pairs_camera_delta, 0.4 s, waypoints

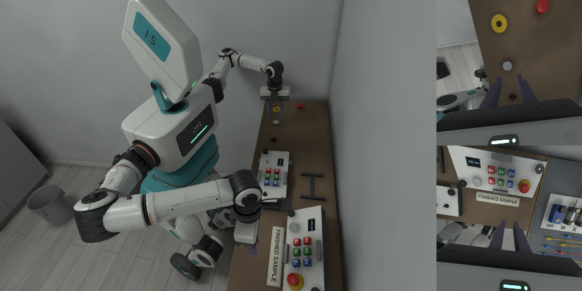R 97 277 722, 16 73 67, -23 68 -69, 23. L 283 -138 1287, 16 73 67, 96 5 -29, 43. Base. Camera 868, -16 -73 -67

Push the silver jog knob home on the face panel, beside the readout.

R: position x=+0 y=+1 z=+0 rotation rx=-0.1 ry=-0.1 rz=+0.1 | L: position x=+11 y=-5 z=+37 | base forward=+0 left=+0 turn_left=+0.0
